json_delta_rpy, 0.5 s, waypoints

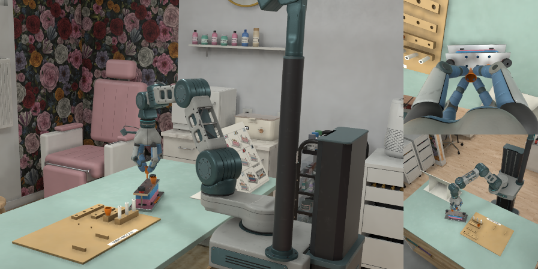R 625 -165 1001, -1 0 -100, -41 -91 0, 20, tips 0 -20 156, 20 0 157, 0 19 157, -18 0 157. Base. Camera -502 1385 1522, 49 -85 -20, -86 -50 3

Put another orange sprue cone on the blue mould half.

{"arm": {"position": {"x": -1.8, "y": -24.3, "z": -28.6}, "rotation": {"roll": -0.3, "pitch": -0.4, "yaw": 1.0}, "grip": 0.03, "thumb": {"thumb_x": 0.0, "thumb_y": 7.9, "thumb_z": -3.6}, "index": {"index_x": -13.8, "index_y": 0.0, "index_z": -6.8}, "middle": {"middle_x": 0.0, "middle_y": -12.7, "middle_z": -6.6}, "ring": {"ring_x": 14.7, "ring_y": 0.0, "ring_z": -7.7}}}
